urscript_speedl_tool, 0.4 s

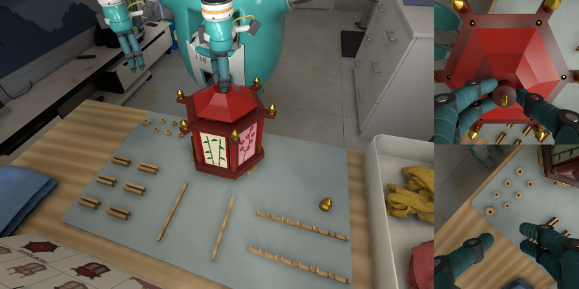R -252 293 586, 1 100 -3, 50 -3 -86, 30, tips 0 -24 145, 12 23 146, -12 23 147. L -6 296 467, 1 100 1, 13 1 -99, 17, tips 0 17 145, 12 -18 147, -12 -17 146. Base. Camera 1340, -5 74 67, 100 7 0

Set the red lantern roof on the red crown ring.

speedl(in_tool([0.000, 0.000, 0.000, 0.00, 0.00, 0.00]), a=5) # right
rq_move(195) # right
set_thumb([0.000, 0.000, 0.000]) # right
set_index([0.000, 0.000, 0.000]) # right
set_middle([0.000, 0.000, 0.000]) # right
speedl(in_tool([0.000, -0.002, 0.011, 0.00, 0.00, 0.00]), a=5) # left
rq_move(249) # left
set_thumb([0.000, 0.000, 0.000]) # left
set_index([0.000, 0.004, -0.001]) # left
set_middle([0.000, 0.004, -0.003]) # left
set_base([0.000, 0.000, 0.000])
